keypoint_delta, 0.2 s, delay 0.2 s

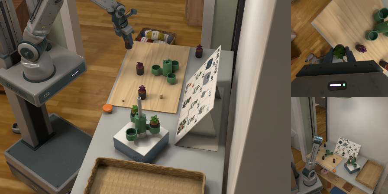R -128 1245 1734, 20 96 18, 67 0 -75, 38. Camera 1399, -2 69 72, 100 3 0

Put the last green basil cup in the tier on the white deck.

R486484403514501490495501495
